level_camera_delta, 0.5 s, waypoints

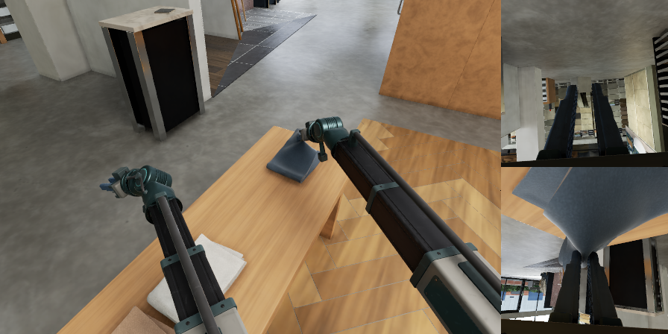R 176 611 911, -17 64 75, -98 -1 -21, 8. L -418 564 624, -76 44 47, -52 0 -85, 18. Camera 1158, -1 63 77, 100 2 0

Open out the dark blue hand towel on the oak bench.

R510534518479500496499 L500502500
